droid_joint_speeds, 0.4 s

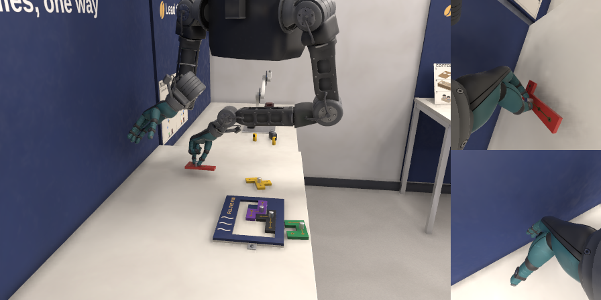R joints 3 11 -46 118 -40 -108 150, 438 -120 237, 74 8 -67, -11 -97 -24, 96, tips 15 -12 123, 21 106 124, 4 106 125, -13 107 122. L joints -19 10 -64 104 -15 -44 -33, 160 -143 58, 41 0 -91, 0 100 0, 2, tips 15 -35 125, 16 -59 126, 7 -44 66, -10 -41 58. Torso joints 529. Base. Camera 1133 775 589, -73 -59 -34, -62 78 -1

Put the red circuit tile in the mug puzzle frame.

[0.00, 0.00, 0.00, 0.00, 0.00, 0.00, 0.00, 0.00, 0.000, 0.000, 0.000, 0.000, 0.000, 0.000, 0.000, 0.000, 0.000, 0.000, 0.000, 0.000, 0.15, 0.18, -0.05, 0.17, 0.30, -0.08, -0.16, 1.00, 0.000, 0.000, 0.000, 0.000, 0.000, 0.000, 0.000, -0.003, -0.003, 0.000, -0.002, -0.002, 0.000, 0.000, 0.000, 0.000]
